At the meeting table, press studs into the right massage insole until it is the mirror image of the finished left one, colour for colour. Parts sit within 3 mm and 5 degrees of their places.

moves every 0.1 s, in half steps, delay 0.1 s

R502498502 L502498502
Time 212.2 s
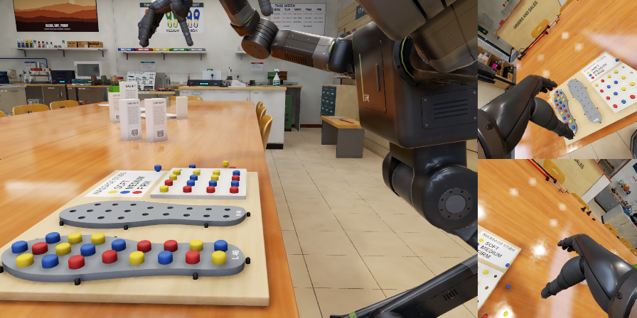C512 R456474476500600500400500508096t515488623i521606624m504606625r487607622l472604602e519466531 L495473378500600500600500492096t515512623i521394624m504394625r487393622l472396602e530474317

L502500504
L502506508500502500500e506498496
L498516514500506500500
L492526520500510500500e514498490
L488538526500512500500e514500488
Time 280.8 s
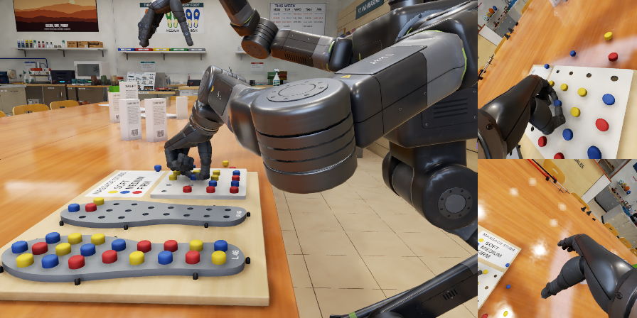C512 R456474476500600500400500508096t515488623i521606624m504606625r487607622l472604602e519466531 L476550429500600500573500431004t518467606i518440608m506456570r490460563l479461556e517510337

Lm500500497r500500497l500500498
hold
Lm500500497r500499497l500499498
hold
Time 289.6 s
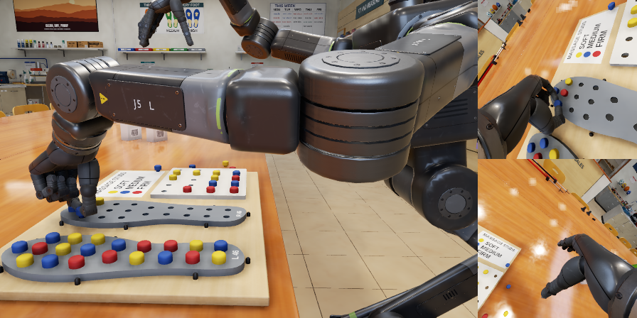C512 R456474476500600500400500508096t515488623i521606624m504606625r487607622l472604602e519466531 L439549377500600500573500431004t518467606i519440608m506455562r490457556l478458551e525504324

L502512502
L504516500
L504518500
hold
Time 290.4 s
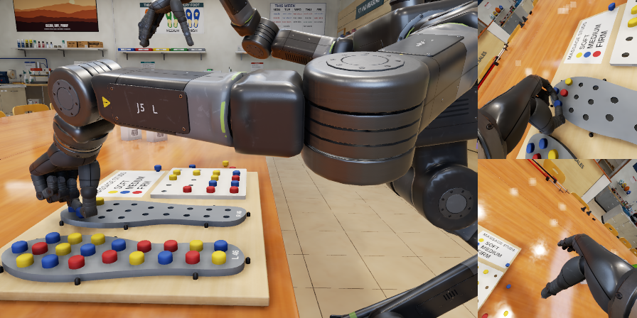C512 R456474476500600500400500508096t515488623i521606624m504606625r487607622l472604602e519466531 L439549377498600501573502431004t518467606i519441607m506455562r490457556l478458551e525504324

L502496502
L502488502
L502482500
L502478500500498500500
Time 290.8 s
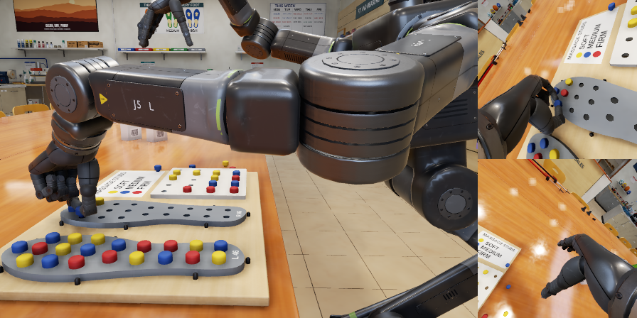C512 R456474476500600500400500508096t515488623i521606624m504606625r487607622l472604602e519466531 L439548377500600500573500431004t518467606i519440608m506455562r490457556l478458551e525504324

L504480500500490500500
L504484500500478500500
L504488500498468500500
L506492500500460500500e506488490
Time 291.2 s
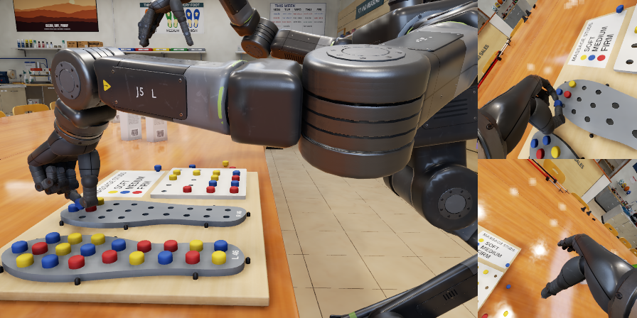C512 R456474476500600500400500508096t515488623i521606624m504606625r487607622l472604602e519466531 L439545376500600500579500438004t518467606i519440608m506455562r490457556l478458551e525502324

L506492500500458500500
L504490500500456500500
L504494500500456500500
L504500502500458500500
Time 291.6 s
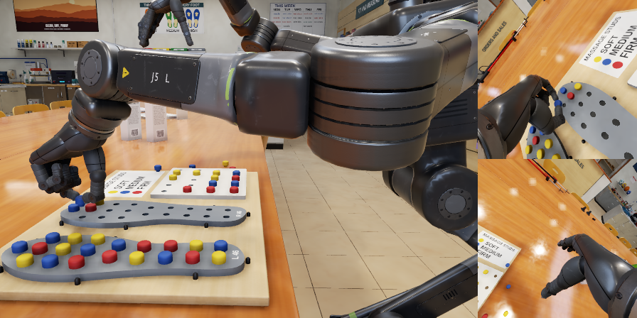C512 R456474476500600500400500508096t515488623i521606624m504606625r487607622l472604602e519466531 L440544376500600500593500463004t518467606i519440608m506455562r490457556l478458551e526501322

L502504502500462500500
L502504502500468500500
L500504502498480500500
L500502502
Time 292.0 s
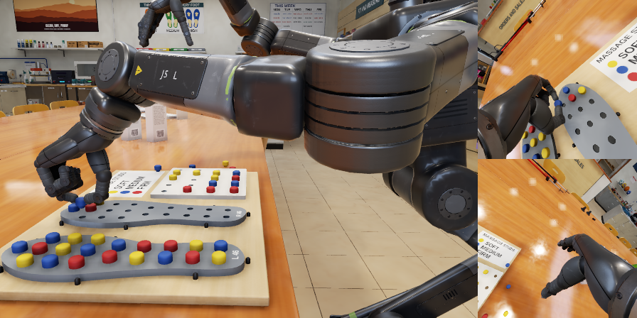C512 R456474476500600500400500508096t515488623i521606624m504606625r487607622l472604602e519466531 L440545376500600500599500486004t518467606i519440608m506455562r490457556l478458551e526501323

L500500502
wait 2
L504498502
hold
L502498502
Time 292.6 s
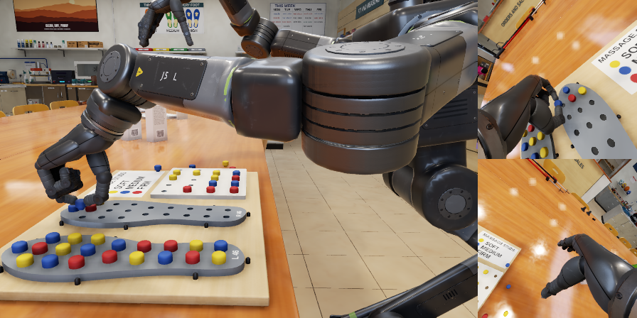C512 R456474476500600500400500508096t515488623i521606624m504606625r487607622l472604602e519466531 L439545376500600499599500487004t518467606i519440608m506455562r490457556l478458551e525502323

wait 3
L502500502
L502504502
L502508502
L502510502
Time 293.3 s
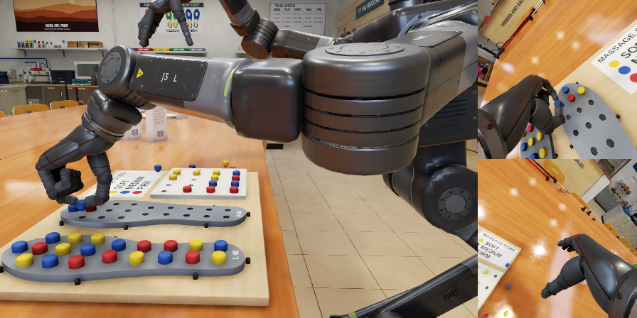C512 R456474476500600500400500508096t515488623i521606624m504606625r487607622l472604602e519466531 L439546376500600500599500487004t518467606i519440608m506455562r490457556l478458551e525502323

L502508502
L502504502
L502500502
L502500502
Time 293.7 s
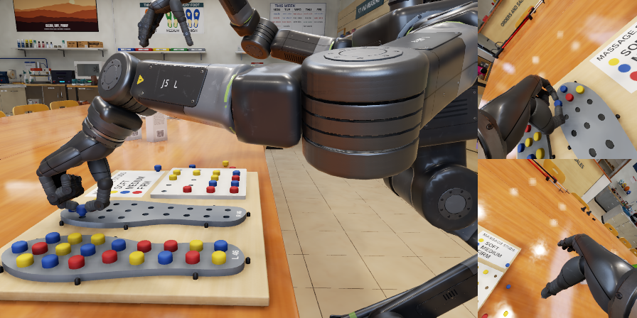C512 R456474476500600500400500508096t515488623i521606624m504606625r487607622l472604602e519466531 L439548376500600500599500487004t518467606i519440608m506455562r490457556l478458551e525503323

hold
hold
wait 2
L502500500
L502502500
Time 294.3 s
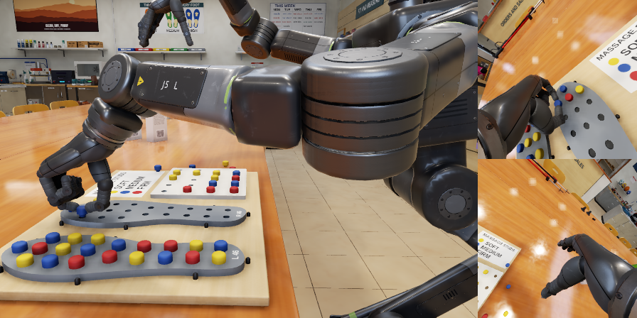C512 R456474476500600500400500508096t515488623i521606624m504606625r487607622l472604602e519466531 L439548376500600499599500487004t518467606i519440608m506455562r490457556l478458551e525503323

L500502500
L500502500
L502504500
L502506500
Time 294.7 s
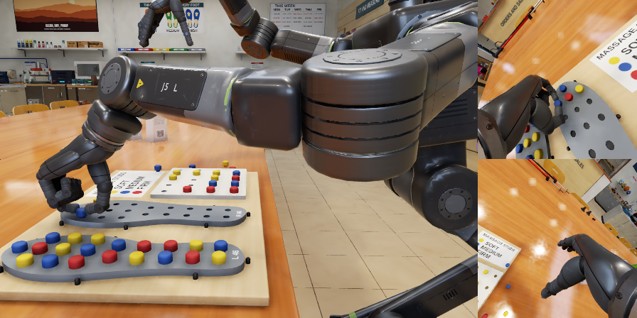C512 R456474476500600500400500508096t515488623i521606624m504606625r487607622l472604602e519466531 L439549376500600499599500487004t518467606i519440608m506455562r490457556l478458551e525503323

L502508500
L502506502
L502508502
hold
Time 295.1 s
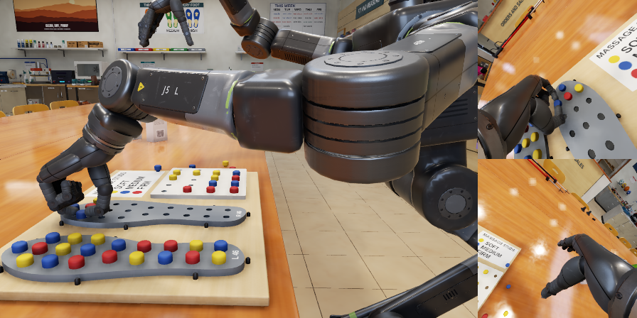C512 R456474476500600500400500508096t515488623i521606624m504606625r487607622l472604602e519466531 L439550376500600500599500487004t518467606i519440608m506455562r490457556l478458551e526504323

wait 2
L502504502t500497499i500505498
L502500502t500500501i500501500
L502498502t500501500i500499500
L502494502t500502500i500498500
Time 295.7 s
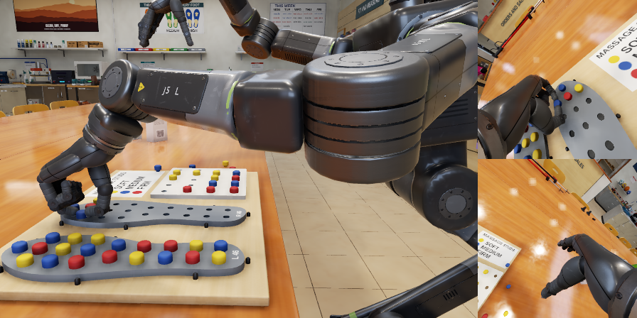C512 R456474476500600500400500508096t515488623i521606624m504606625r487607622l472604602e519466531 L439550376500600500599500487004t517467606i518440608m506455562r490457556l478458551e525504324

Lt500503501i500497500
L502492502t500504501i500497500
L502490502t500503500
L502486500i499498500m500501504r500502503l500502502
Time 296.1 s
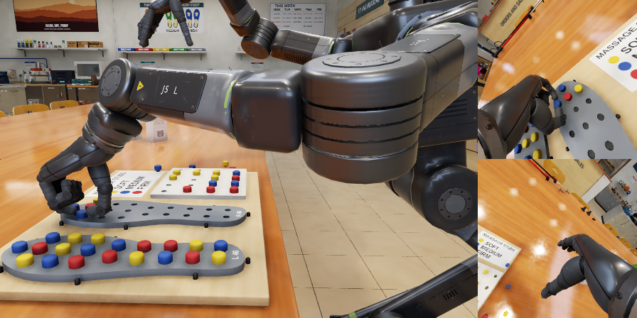C512 R456474476500600500400500508096t515488623i521606624m504606625r487607622l472604602e519466531 L439550376500600499599500487009t517470606i518437608m506455562r490457556l478458551e525504324

L502478500m500501506r500501503l501502503
L504472502m500499507r500502506l501502505
L508468510500504500500m500500506r500500504l500500504
L514470522500510500500m500500505r500500502l500500502
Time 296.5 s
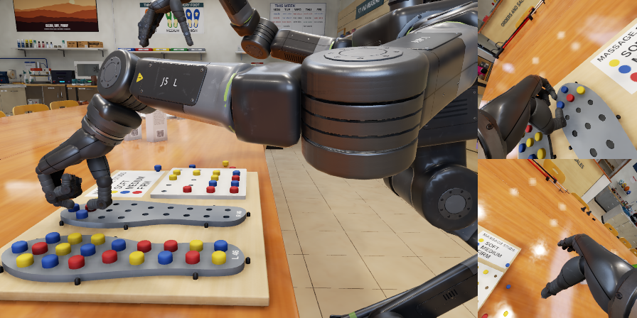C512 R456474476500600500400500508096t515488623i521606624m504606625r487607622l472604602e519466531 L439546376500600500599500487011t517472606i518435608m506456568r490458560l479460554e525502323

L522474542500518500500m500501504r500500502l500500502e494488504
L531480562500522500500m500500502r500500502
L539490580500524500500m500500501l500500502
L545498592500524500500m500500501r500500502
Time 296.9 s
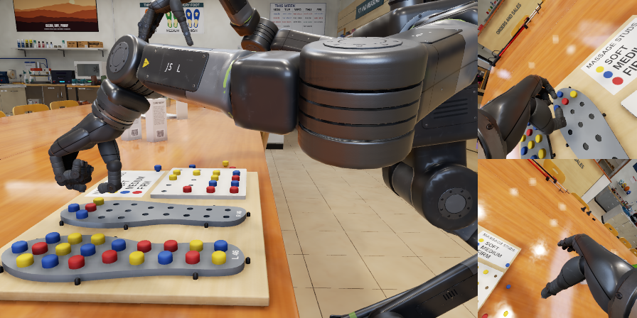C512 R456474476500600500400500508096t515488623i521606624m504606625r487607622l472604602e519466531 L443542383500600500597500477011t517472606i517435608m506456573r490459563l478461558e524500324

L545500598500524500500l500500501
L545498602500524500500l501500501e470506534
L545498598500522500500r500501501
L547498592500522500500
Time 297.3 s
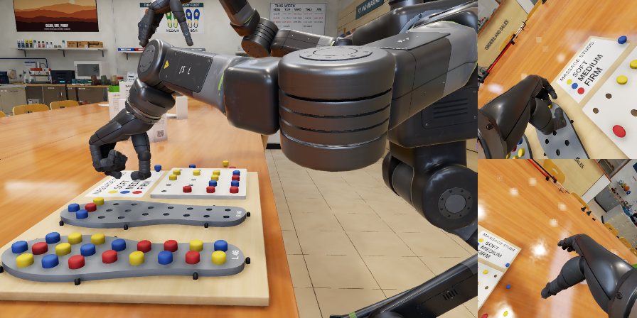C512 R456474476500600500400500508096t515488623i521606624m504606625r487607622l472604602e519466531 L451542401500600500593500462011t517472606i517435608m506457574r490459565l478461559e520502329

L547498588500524500500
L547500586500524500500
L541502576500524500500
L535502562502524500500
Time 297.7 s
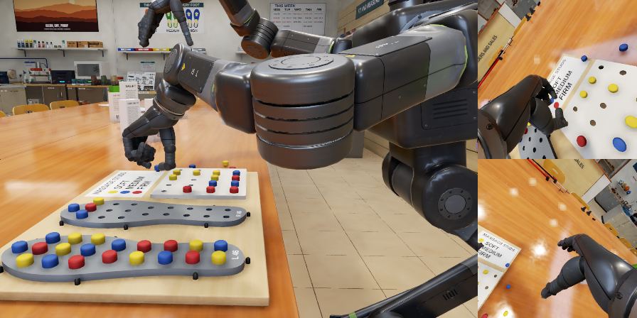C512 R456474476500600500400500508096t515488623i521606624m504606625r487607622l472604602e519466531 L460542419499600499586500448011t517472606i517435608m506457574r490460566l479461559e515504336

L524506546502524498500
L518512532500522498500
L510516518500520500500e496500506
L506516506500516502500
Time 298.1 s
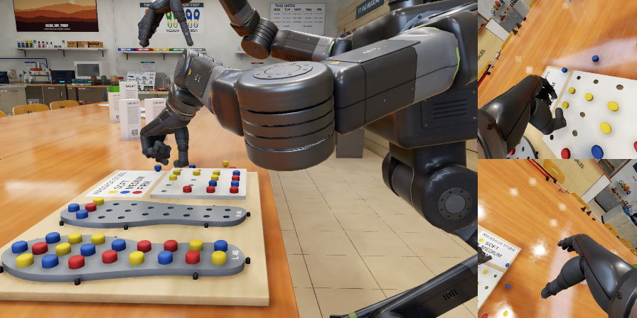C512 R456474476500600500400500508096t515488623i521606624m504606625r487607622l472604602e519466531 L465543429500600500576500436011t517472606i517435608m506457574r490460566l479461559e513506341

L502510498
L502508498500504500500
L500504498
hold
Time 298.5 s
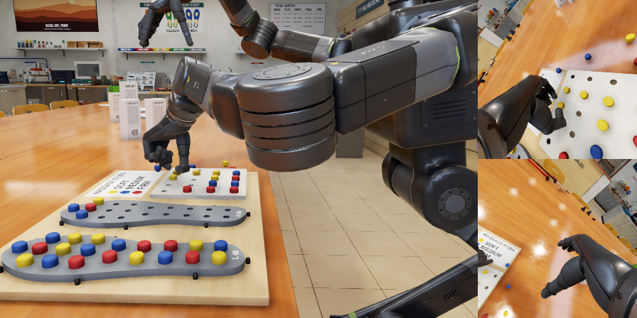C512 R456474476500600500400500508096t515488623i521606624m504606625r487607622l472604602e519466531 L465546430500600500571500430011t517472606i517435608m506457574r490460566l479461559e513506340

hold
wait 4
L500502498
L500504498
L500508498
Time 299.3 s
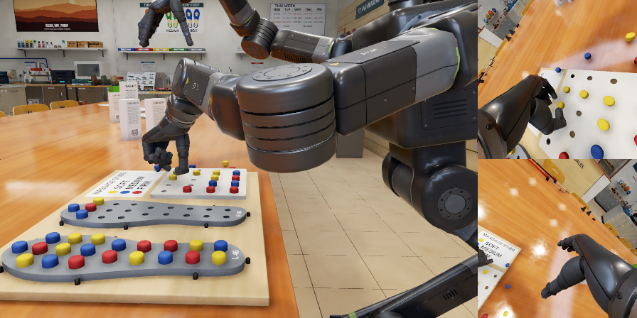C512 R456474476500600500400500508096t515488623i521606624m504606625r487607622l472604602e519466531 L465547429500600500571500430011t517472606i517435608m506457574r490460566l479461559e513506340

L502510500
L502512500
L502510500
L500506500
